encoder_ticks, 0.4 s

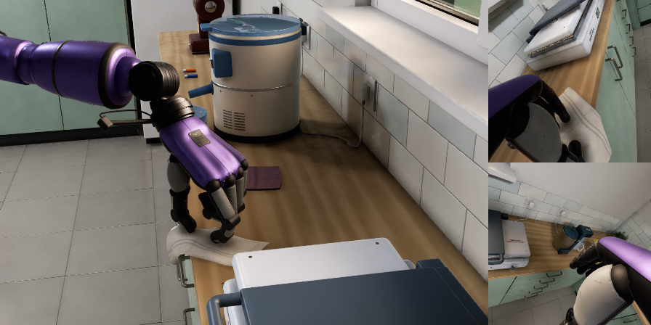R joints 86 4 -66 105 50 -115 83, 656 93 1327, 0 0 -100, 100 0 0, 168, tips 26 -19 216, 37 182 218, 7 183 219, -22 184 213, -49 181 180. L joints -51 40 46 113 74 -53 -27, 352 799 884, 1 -1 -100, -99 10 -1, 27, tips 29 -44 196, 29 -119 197, 11 -76 130, -17 -71 116, -37 -68 105. Torso joints 634. Camera 1119 -78 1556, -55 73 -40, 81 59 -3
3024,2092,1292,3240,2615,744,2987,168,26,-19,216,37,182,218,7,183,219,-22,184,213,-49,181,180,1470,2499,2575,3334,2889,1449,1742,27,29,-44,196,29,-119,197,11,-76,130,-17,-71,116,-37,-68,105,634

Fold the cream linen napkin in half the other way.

3024,2091,1292,3238,2615,744,2987,168,26,-18,216,37,182,218,7,183,219,-22,184,213,-49,181,180,1497,2463,2564,3364,2741,1451,1928,27,28,-45,197,29,-119,197,11,-76,130,-17,-71,116,-36,-68,105,634
